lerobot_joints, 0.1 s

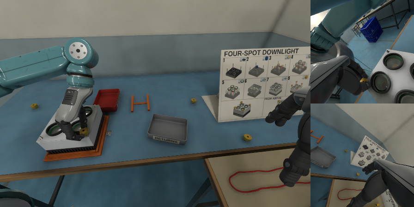R joints 119 28 -62 133 86 -115 99, 399 -91 251, 0 0 -100, 100 0 0, 96, tips 15 -12 123, 21 106 124, 4 106 125. L joints 91 79 -67 122 128 -116 -109, 309 354 117, -1 1 -100, 96 29 -1, 13, tips 19 -32 123, 22 -57 124, 4 -63 125. Torso joints 179. Base. Camera 200 41 439, 67 34 -66, 46 -89 0
{"right_j1.pos": 119.1, "right_j2.pos": 28.4, "right_j3.pos": -62.1, "right_j4.pos": 133.1, "right_j5.pos": 86.3, "right_j6.pos": -115.3, "right_j7.pos": 99.0, "right_grip.pos": 100, "right_thumb_x.pos": 15.0, "right_thumb_y.pos": -11.9, "right_thumb_z.pos": 123.1, "right_index_x.pos": 21.2, "right_index_y.pos": 105.6, "right_index_z.pos": 124.3, "right_middle_x.pos": 4.0, "right_middle_y.pos": 106.2, "right_middle_z.pos": 125.3, "left_j1.pos": 90.7, "left_j2.pos": 78.9, "left_j3.pos": -67.4, "left_j4.pos": 121.8, "left_j5.pos": 127.8, "left_j6.pos": -115.9, "left_j7.pos": -109.0, "left_grip.pos": 13, "left_thumb_x.pos": 18.8, "left_thumb_y.pos": -32.3, "left_thumb_z.pos": 123.5, "left_index_x.pos": 22.1, "left_index_y.pos": -57.0, "left_index_z.pos": 124.2, "left_middle_x.pos": 4.2, "left_middle_y.pos": -62.8, "left_middle_z.pos": 125.4, "t1.pos": 179.1, "forward.pos": 0.0, "left.pos": 0.0, "turn_left.pos": 0.0}

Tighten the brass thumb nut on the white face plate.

{"right_j1.pos": 118.9, "right_j2.pos": 28.8, "right_j3.pos": -62.0, "right_j4.pos": 133.3, "right_j5.pos": 86.2, "right_j6.pos": -115.2, "right_j7.pos": 98.8, "right_grip.pos": 100, "right_thumb_x.pos": 15.0, "right_thumb_y.pos": -11.9, "right_thumb_z.pos": 123.1, "right_index_x.pos": 21.2, "right_index_y.pos": 105.6, "right_index_z.pos": 124.3, "right_middle_x.pos": 4.0, "right_middle_y.pos": 106.1, "right_middle_z.pos": 125.3, "left_j1.pos": 91.0, "left_j2.pos": 78.0, "left_j3.pos": -67.3, "left_j4.pos": 122.2, "left_j5.pos": 128.3, "left_j6.pos": -115.4, "left_j7.pos": -108.2, "left_grip.pos": 0, "left_thumb_x.pos": 7.4, "left_thumb_y.pos": -51.0, "left_thumb_z.pos": 115.8, "left_index_x.pos": 21.1, "left_index_y.pos": -49.3, "left_index_z.pos": 121.3, "left_middle_x.pos": 4.7, "left_middle_y.pos": -54.4, "left_middle_z.pos": 122.1, "t1.pos": 179.1, "forward.pos": -0.1, "left.pos": 0.0, "turn_left.pos": 0.0}
